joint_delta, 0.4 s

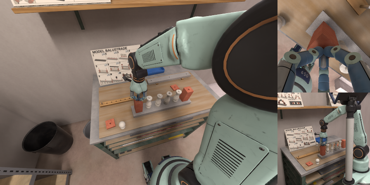R joints -15 6 112 -1 54 91, 389 110 176, -1 2 -100, 24 -97 -3, 3, tips 0 -9 147, 7 4 147, -10 6 146. Torso joints 280. Base. Head -14 50. Camera 47 191 646, 62 -16 -77, -24 -97 0

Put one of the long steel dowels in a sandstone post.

R500500500500500500512t500492500i508505500m493504500 B500500500 E500500
